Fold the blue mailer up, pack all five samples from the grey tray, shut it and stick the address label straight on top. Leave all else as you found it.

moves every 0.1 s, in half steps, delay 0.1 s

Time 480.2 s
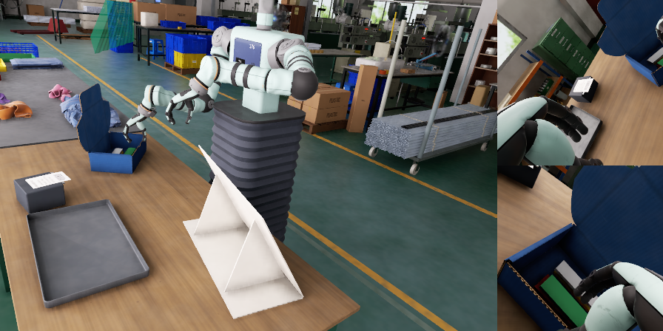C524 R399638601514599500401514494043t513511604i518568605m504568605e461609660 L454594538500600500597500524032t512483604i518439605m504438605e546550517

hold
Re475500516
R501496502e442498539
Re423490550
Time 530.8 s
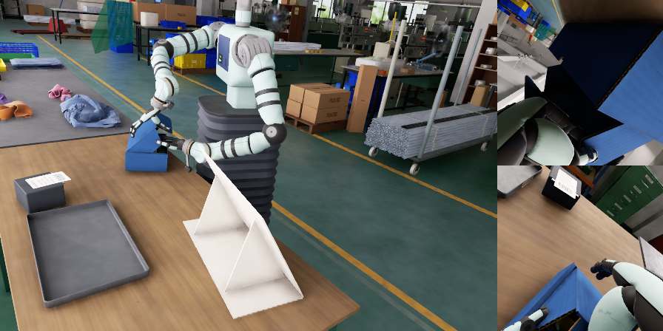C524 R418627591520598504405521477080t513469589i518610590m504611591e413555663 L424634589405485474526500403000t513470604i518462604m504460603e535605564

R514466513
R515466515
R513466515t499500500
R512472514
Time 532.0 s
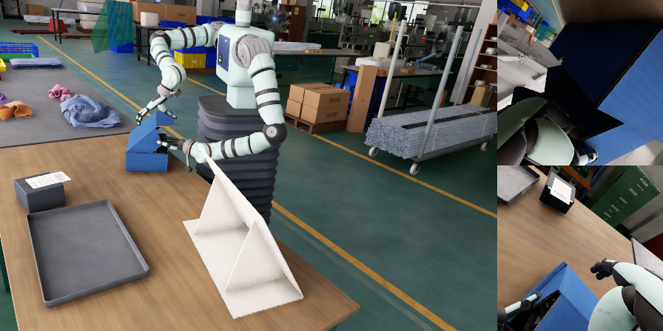C524 R422616595520598504405520478080t513469589i518610590m504610591e409547665 L424634589405485474526500403000t513470604i517462604m504460603e536604564

R496486514501500497500i500487509m500488509
R497486515i500488508m500488508
R497486515t500503502i500489506m500488506
R497492515t500503502i500487505m500487504
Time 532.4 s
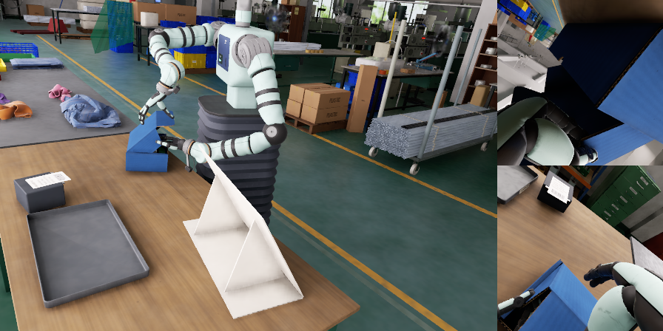C524 R421614598521598504405521478080t513480598i518596601m504597602e407546668 L424634589405485474526500403000t513470604i517462604m504460603e536604564

R500500516t500505503i500487503m500488502
R502506515t500506503m500489500
R503510514t500508504i500494500m500490500
R502512512t500509503i500496500m500495500
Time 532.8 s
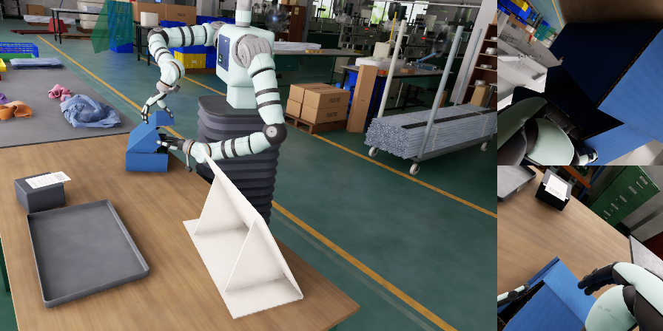C524 R421614600521598504405521478080t513486601i518581606m504582605e406545670 L424634589405485474526500403000t513470604i517462604m504460603e536604564

R501510511t500511502i500496500m500497500
R501508506t500509501
R502506503t500506500
Rt500506500
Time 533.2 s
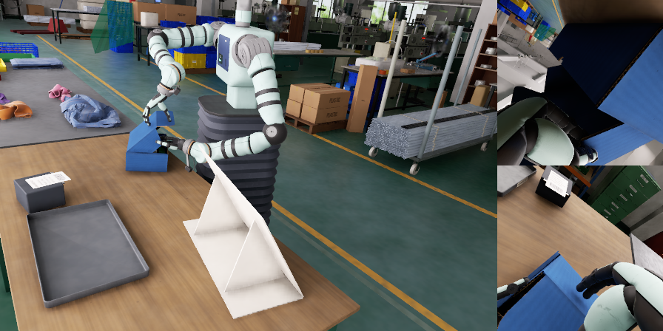C524 R421617602521598504405521478067t513496604i518576605m504576605e406547671 L424634589405485474526500403000t513470604i517462604m504460603e536604564

Rt500505501i500498500m500498500
Rt500513501i500492500m500495500
Rt501521500i500487499m500493499
R501498502t501521499
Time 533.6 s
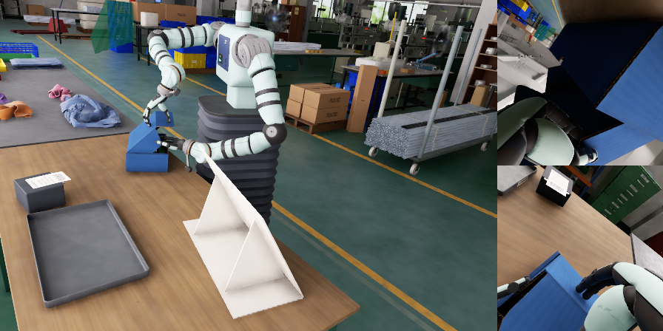C524 R421618602521598504405521478060t512501605i518574606m504574605e406547671 L424634589405485474526500403000t513470604i517462604m504460603e536605564

Rt500496499i500507500m500504500
Rt500488499i500512500
Rt500484499i500513500
Rt500489499i500504499
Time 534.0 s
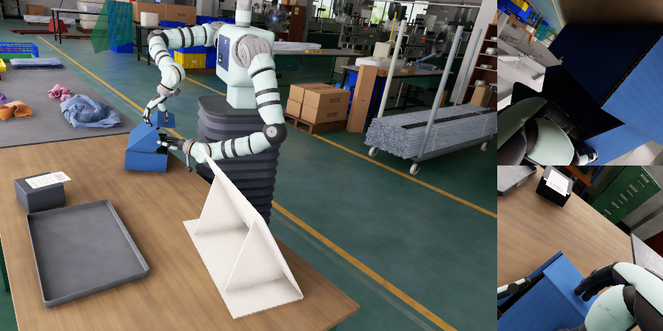C524 R421618602521598504405521478052t513508604i518573606m504574605e406547671 L424634589405485474526500403000t513470604i517462604m504460602e536605564

Ri500499500
hold
Rt500499500
Rt500501500 Lt503467482i497521486
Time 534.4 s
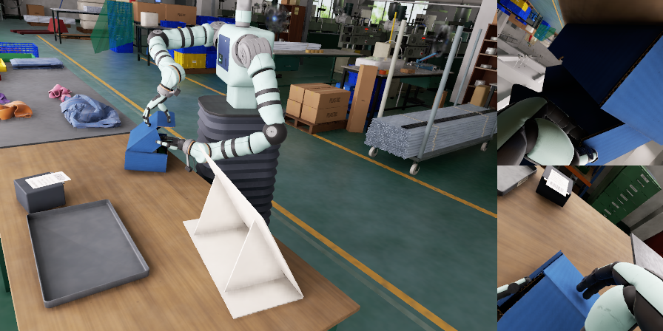C524 R421618602521598504405521478065t513498604i518576605m504576605e406547671 L424634589405485474526500403000t513470604i517462604m504460602e536604564

Rt500502501 Lt501484494i499510495m500503498
Rt500503501 Lt500501500i500499500m500499500
Rt500503501 Lt500501500
Rt500504500 Lt500501500i501499500m500498500
Rt500503500 Lt500501500i500498500m500498500
Rt500503500 Lt500503499i500496500m500496500
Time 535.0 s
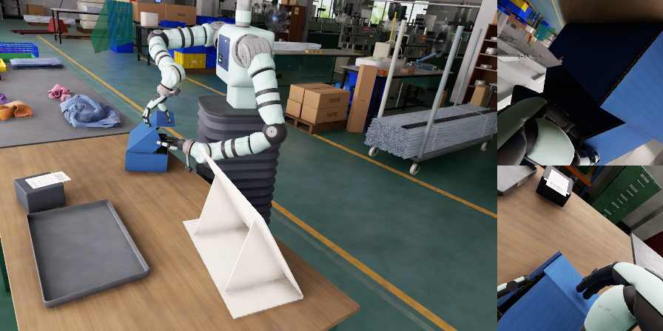C524 R421618602521598504405521478062t513501604i518576605m504576605e406547671 L424634589405485474526500404001t513473604i518460605m504459603e536605564

Lt499508499i500484500m500488501
Lt499509500m500487502
Lt500505500m499489502
Lt500500501i500494501m499494502
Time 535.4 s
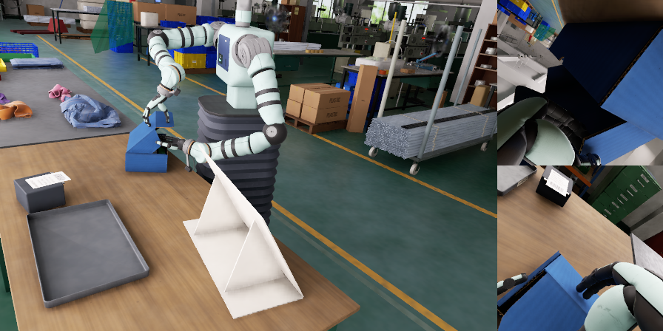C524 R421618602521598504405521478060t513504604i518576605m504576605e406547671 L424634589405485474526500404018t512479604i518448605m505449603e536605564

Lm499497501
hold
L509498504m500499500
L520498507
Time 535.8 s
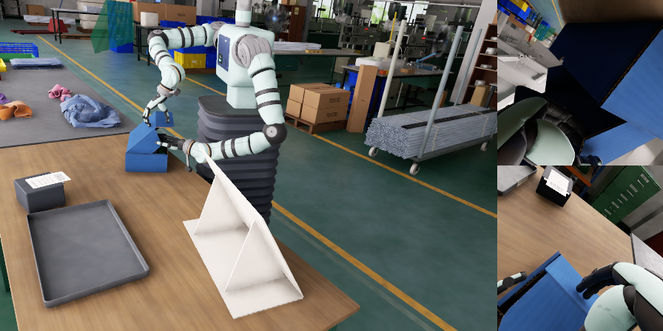C524 R421618602521598504405521478059t513504604i518576605m504576605e406547671 L424634589405485474526500404024t512480605i518442605m503443605e536605564

L529498511
L537498513
Rt499499500 L536496503503502496500
L528496484509506491500
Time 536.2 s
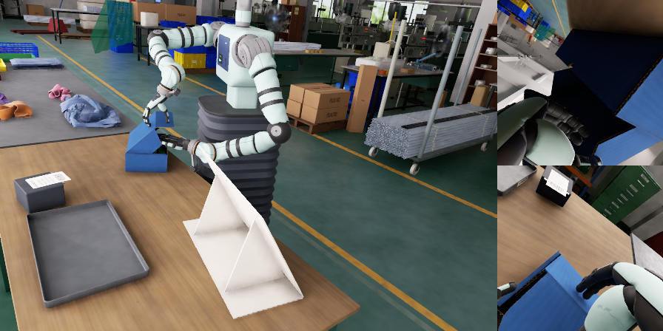C524 R421618602521598504405521478059t513504604i518576605m504576605e406547671 L430634591405485474526500404024t512479605i518442606m504443605e541603566

L517496470513510486500
L511496462514512481500
L504498466516514480500
L500500475518516479500
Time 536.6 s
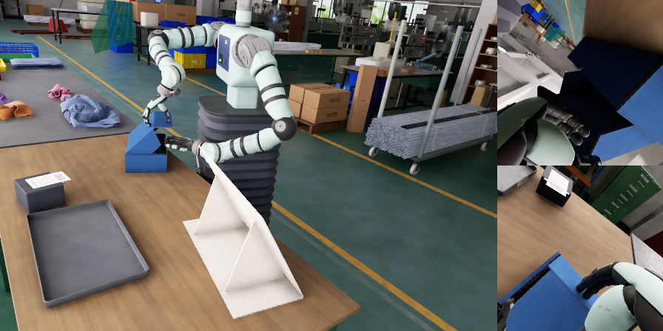C524 R421618602521598504405521478060t512503604i518576605m504576605e406547671 L434634585402498480520506402024t512479605i518442606m504443605e542596556

Rt501499500 L499500482519516476500
L498498488518516474500
L497498490518516474500
L497500490520516475500
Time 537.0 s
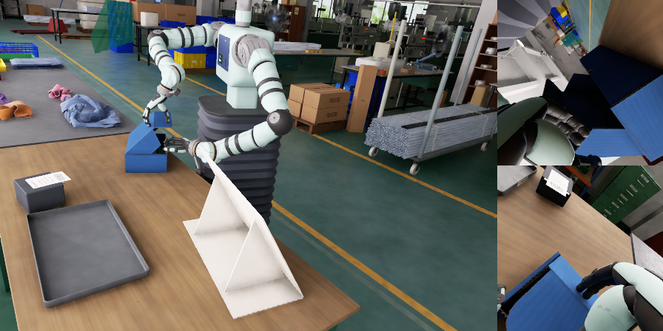C524 R421618602521598504405521478060t512503604i518576605m504576605e406547671 L434635580402518493510517402024t512479605i518442606m504443605e536587543

L494500490520516475500
L494498490519516473500
L494498490519518473500
L495500491520518475500
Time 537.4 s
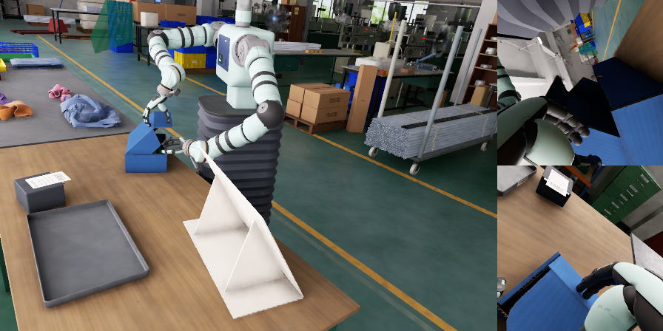C524 R421618602521598504405521478060t512503604i518576605m504576605e406547671 L433637578407537509504531405024t512479605i518442606m504443605e526578534

Rt501500500 L494502494518516474500
L493502499518516474500
L492502502520518475500
L493502504520518475500
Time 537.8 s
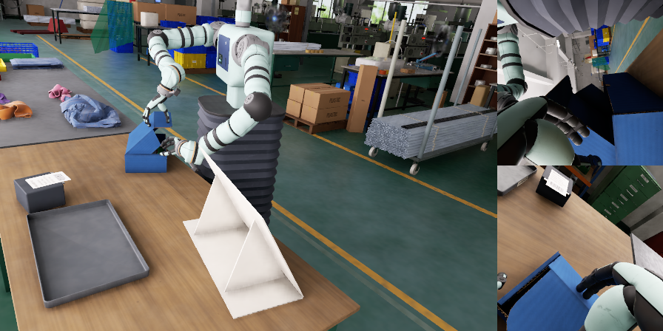C524 R421618602521598504405521478060t513503604i518576605m504576605e406547671 L432638577418551526499545411024t512479605i518442606m504443605e515573529

L493502504519516473500
L494502501518516474500
L494502501518516474500
L492504502519516473500
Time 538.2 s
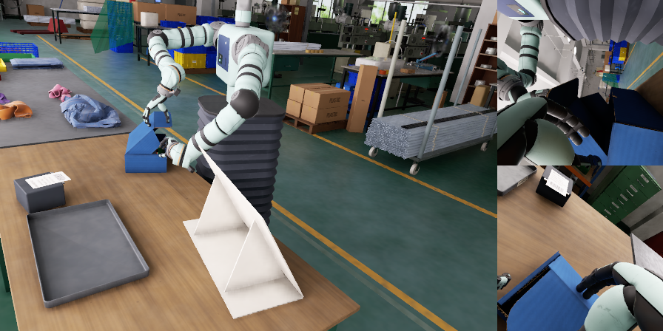C524 R421618602521598504405521478060t513503604i518576605m504576605e406547671 L430640577434560545499559419024t512479605i518442606m504443605e504572528

L490504503520516475500
L490504503519516476500
L491508505518516474500
L493510508519516473500
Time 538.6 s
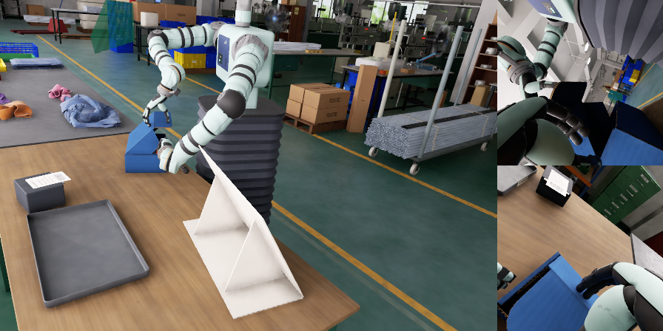C524 R421618602521598504405521478060t513503604i518576605m504576605e406547671 L429641578453563562502570429024t512479605i518442606m504443605e494574531

L494510510520516475500
L494512510519516476500
L495510507513514479500
L497506506510510485500
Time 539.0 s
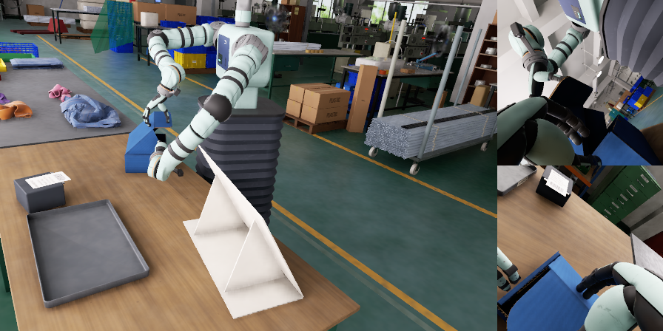C524 R421618602521598504405521478060t513503604i518576605m504576605e406547671 L428644580475560576509580440024t512479605i518442606m504443605e483580538

L498502505507504492500
hold
hold
L501498506
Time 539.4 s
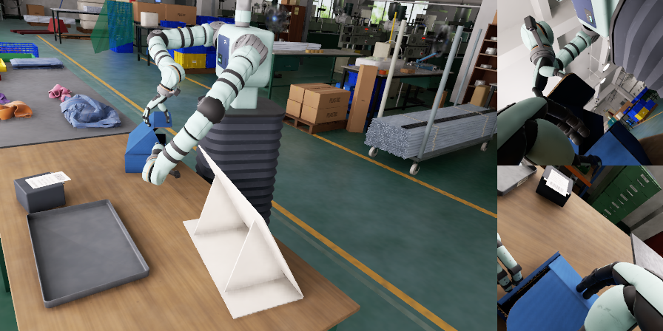C524 R421618602521598504405521478060t513503604i518576605m504576605e406547671 L428645580483557580512582444024t512479605i518442606m504443605e479583542

L500498509
L498498513
L499500514
L500504512
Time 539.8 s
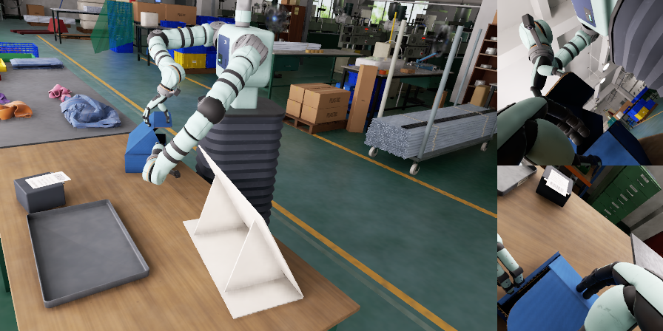C524 R421618602521598504405521478060t513503604i518576605m504576605e406547671 L427646582482557580512582444024t512479605i518442606m504443605e479584543

L499506507
Rt500501500 L500506504
L502508503
L502506503m500499500
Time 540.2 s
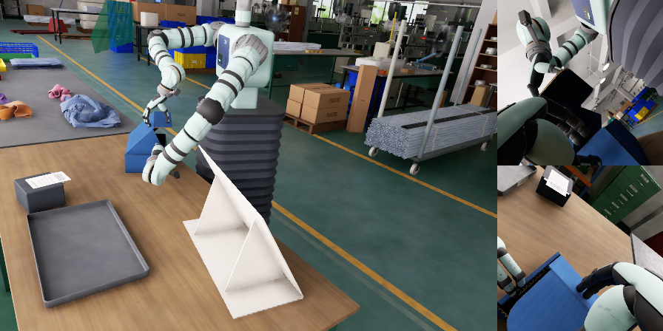C524 R421618602521598504405521478060t513503604i518576605m504576605e406547671 L427648583482557580512582444024t512479605i518442606m504443605e478585544

L502504503
hold
hold
Li500502499
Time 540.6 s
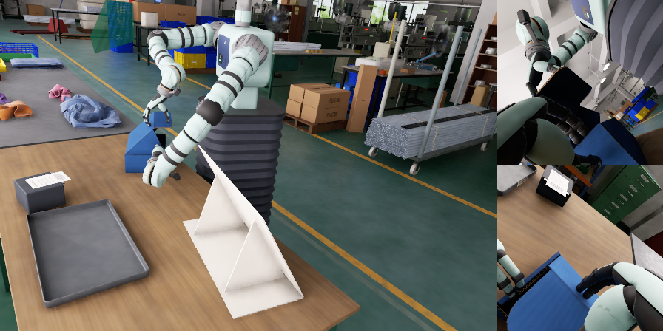C524 R421618602521598504405521478060t513503604i518576605m504576605e406547671 L427649583482557580512582445026t512479605i518441606m504441605e477587546

Rt499500500 Lm500501500
hold
R502498503499500503500 L502502503i500503500m499502500
R502500503498500508500 L502504503
R502504503497500511500t500500501 L500504504
R499504503496500514500 Lm500503500
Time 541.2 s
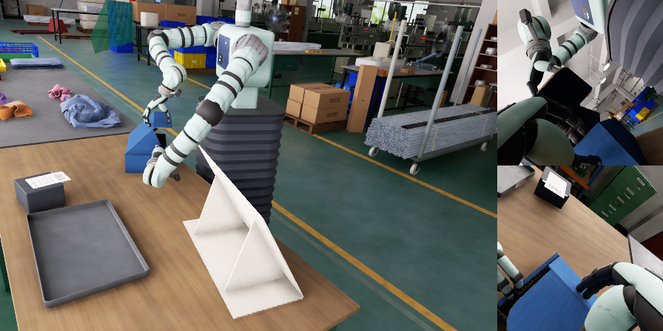C524 R421618602517598503404517477060t513503604i518576605m504576605e406547670 L427649583482557581512582445027t512479605i518440606m503440605e477587546

R499506503497500515500 Li500505499m500504500
R501508502497500515500 Li500506499
R501506502496500514500
R500506504496500514500t500505500i500494500m500497500 Li500506499m501505499
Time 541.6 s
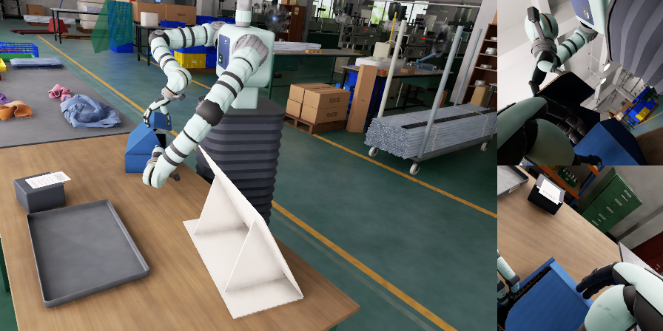C524 R421620602506600501403506477061t512502605i518576605m504576605e407547668 L427649583482556581512583445026t512479605i518440606m503440606e477587547

R499508503495500516500t501516500i500488500m500493500 Li500507499
R499510503497500515500t501527498i499482499m500490499 Lm501506499
R498510501496500514500t501519499i500488499m500494499
R497512502496500514500t501512498i500492499m500494500 Li500507499
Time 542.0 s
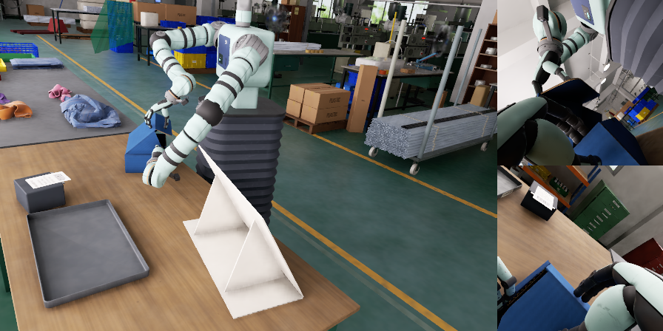C524 R421622602496600498403495477039t513514605i517564605m504568605e409548666 L427649583482556581512583445026t512479605i518441606m504441606e477587547

R497512502497500511500i500494499m500492500 L502504503
R496514500499500510500t500504499i500496500 Li499507498
R496514500499500510500e509520495 Lm500506498
R497514502499500510500t500505499i500499500e507528501 L502504503497502499500
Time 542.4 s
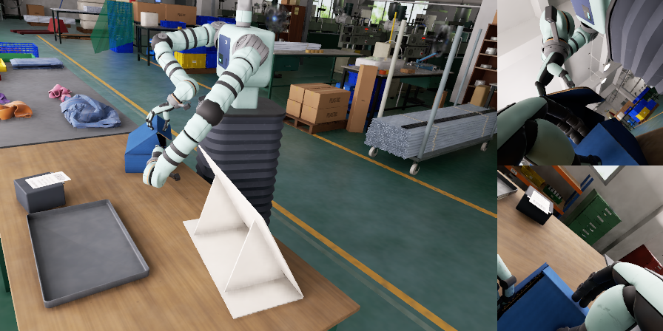C524 R421624602488599496404487477034t513512605i517558604m504561604e411550664 L427649583482556581512583445025t512479605i518442606m504442606e477587547

R497514502498500508500i500501501e505530502 Li500507498m499505498
R497514502498500508500t500505500m500500501e505528502
R497512502498500508500t500505500e506526503
R497508502t500504500i500501500e506524506 Li500507499
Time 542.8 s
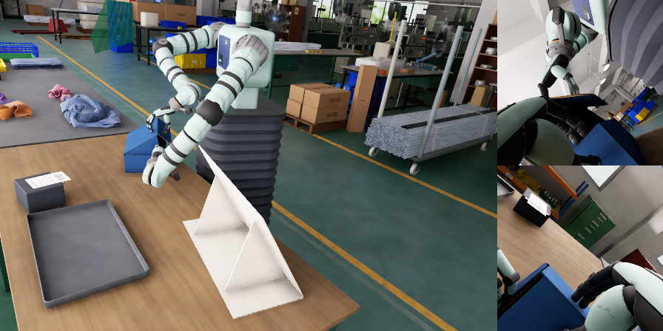C524 R420627602482598495405481477036t512510604i517559605m504560605e412555664 L427649583482556581512583445025t512479605i518442605m503442605e477587547

Rm500501500e502514503
R495502503
Lm501505500
hold
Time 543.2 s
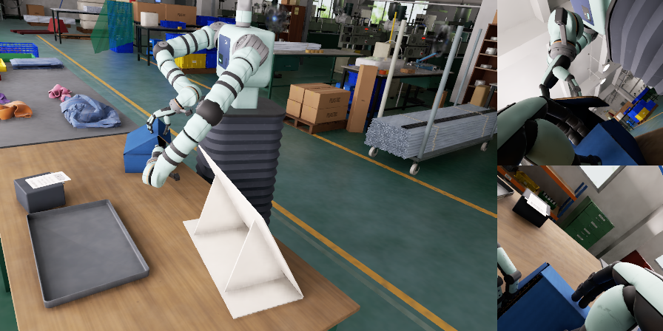C524 R420628602481598494405480477038t512509605i517559605m504561605e412558665 L427649583483556581512583445025t512479605i518442605m503442605e477587547

Rt500501500i500509500m500508500
Rt500495500i500515500m500514500 Lm501505499
Rt501493500i500515500m500514500
Rt501494500
hold
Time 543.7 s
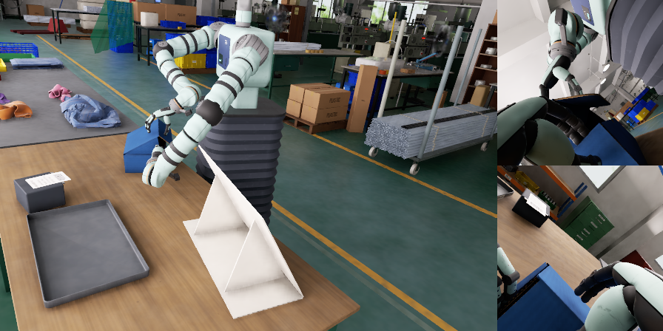C524 R420628602481598494405480477056t513503604i517572605m504572605e412558665 L427649583482556581512583445024t512479605i518442605m504442606e477587547

hold
Rt500501500
Rt500502500
Rt500503500
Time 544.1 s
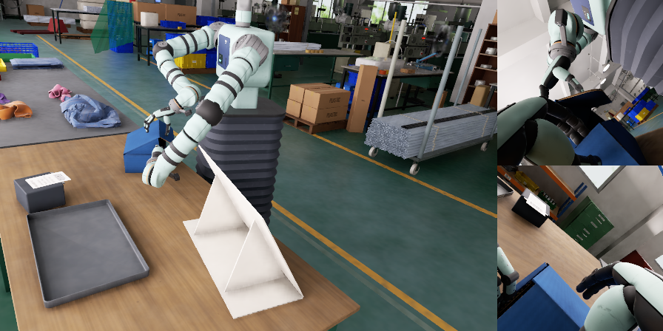C524 R420628602481598494405480477063t513499604i517576605m504576605e412558665 L427649583482556581512583445024t512479605i518442605m504442606e477587547

R498498501502500495500 Lm500505498
R499496503504500486500t500504500
R497494504505500481500
R497494504505500476500t500505501
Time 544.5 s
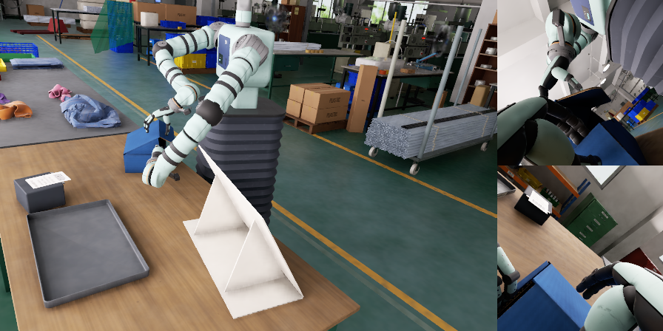C524 R420628602486599496404485477063t513500604i517576605m504576605e411558666 L427649583482556581512583445024t512479605i518442605m504442605e477587547

R497492504505500472500
R497490504507500471500t499504501
R500490504507500471500
R500492504505500472500t499500500 Lm499505499
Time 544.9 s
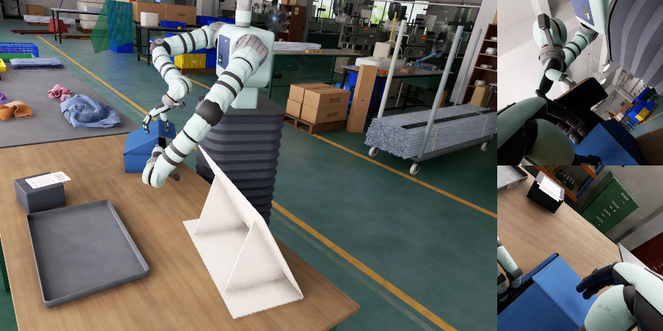C524 R420626602506600501403506477058t513505605i517576605m504576605e408556670 L427649583483556581512583445025t512479605i518442605m504442605e477587547

R499494503503500477500t500498499
R499494503503500485500t500497499
Li500507498
R501498502501500497500t500499500
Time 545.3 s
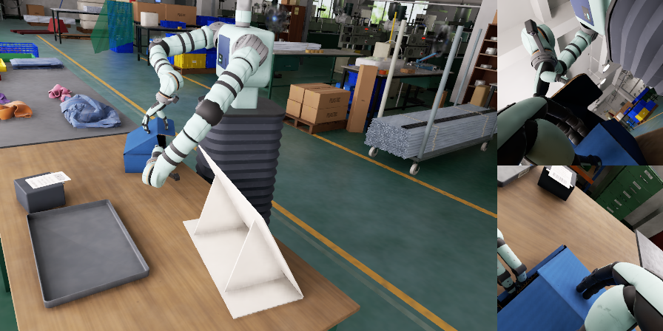C524 R420625603523597504405523477059t512504604i517576605m504576605e406557673 L427649583483556581512583445025t512479605i518442605m503442605e477587547

R501498502m499499500 Lm501505499
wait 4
R499500503
Rm500498500
Rm500499501
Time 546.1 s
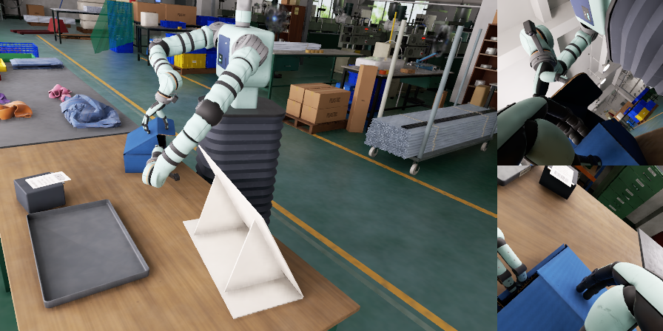C524 R420625603524597505406525477060t512503604i517576605m503576605e406557673 L427649583483556581512583445025t512479605i518442605m503442605e477587547

Lm500505500
Li499507499
R504500503500500500500t500495500i500504500m500504500
R506504503499500503500t500490500i500510500m500512500
R507506505t500485498i500514498m500520498 Lm500505499
R507506505499500503500t500485495i500515495m501524494
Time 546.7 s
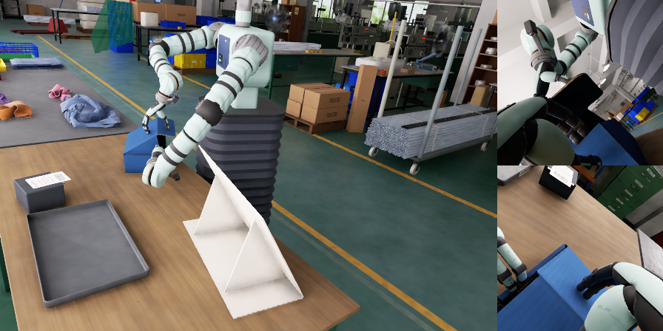C524 R420626603523597505405523477068t512499605i518580605m503579605e406557673 L427649583483556581512583445025t512479605i517442605m503442606e477587547

R507506505499500503500m501519493 Lm501506498
R507506505499500503500i500507497m500505498
R505504504i500503499m500497501 Li500508498
Rm500495501
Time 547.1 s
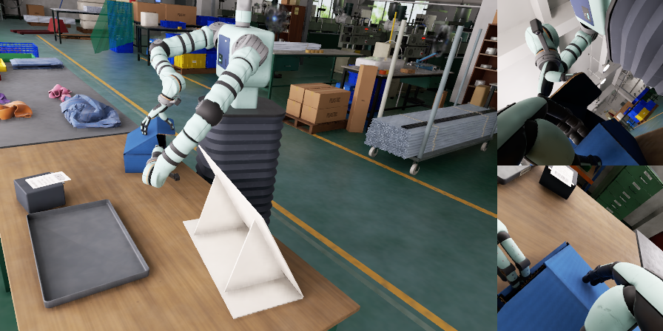C524 R422628604521598504405521477080t512485600i518595601m504602600e407558673 L427649583483556581512583445025t512479605i517442605m504442605e477587547

R501500502t500504502i500496502m500495501
Rt500508503i500494502m500495501
Lm500505499
Rt500505502
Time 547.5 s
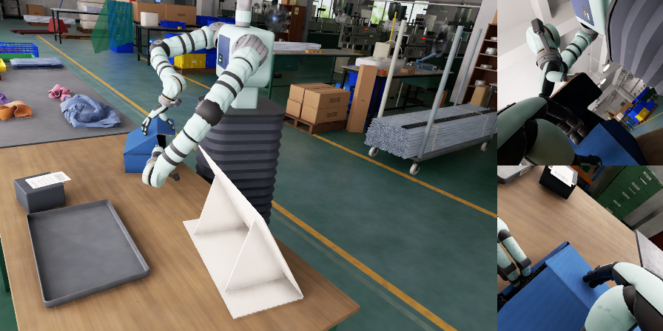C524 R422628604521598504405521477080t512486601i518595601m504597601e407558673 L427649583483556581512583445024t512479605i518443605m504443605e477587547

Li500507499m499505499
Ri500498501
Rt500499499i500499500
R504498503499500503500t500498499i501500500 Li500507498
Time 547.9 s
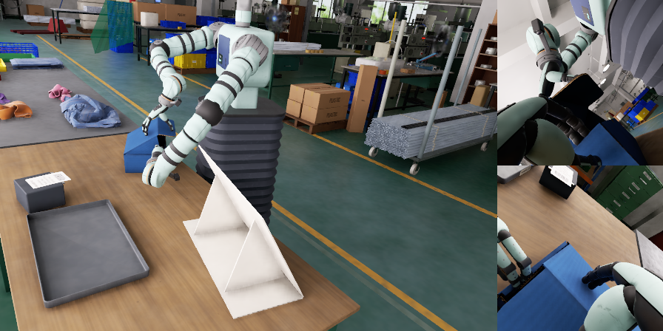C524 R422628604521598504405521477080t512490602i518593602m504595602e407558673 L427649583483556581512583445024t512479605i518442606m503442605e477587547

R505498504500500504500t500497499m499500500 Lm500505498
R506500503499500507500i500501500
R505502502496500509500t500497499
R504504503495500512500
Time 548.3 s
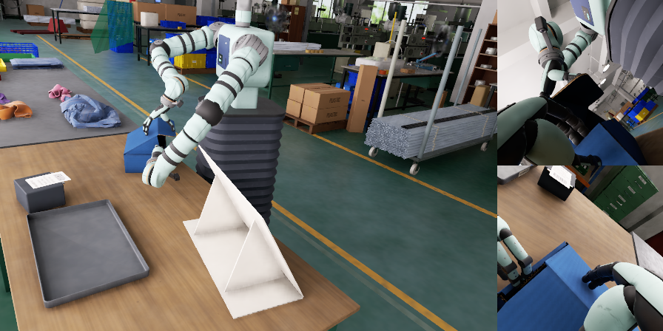C524 R423628604516599503404516477080t512487601i518594601m503595602e407558672 L427649583483556581512583445024t512479605i518442605m503443605e477587547

R501506502496500514500m501500500
R500508500498500513500 Lm501504499
R498508501498500513500
R497508502498500513500t501499500
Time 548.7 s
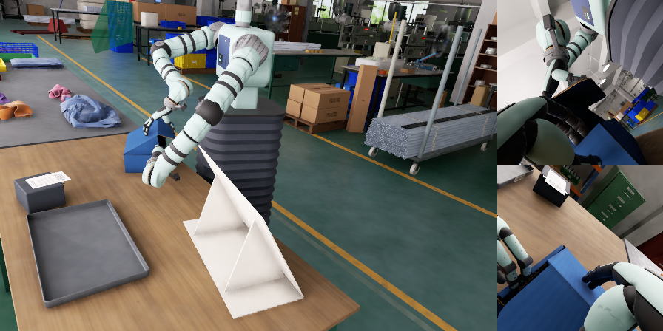C524 R423630604507600501403507477080t512485600i518594601m504595602e409559670 L427649583483556581512583445024t512479605i518442605m503443605e477587547

R498508501497500511500
R497508502496500509500t501499499i500501499
R494508501498500508500 Lm500504500
R495508498498500508500
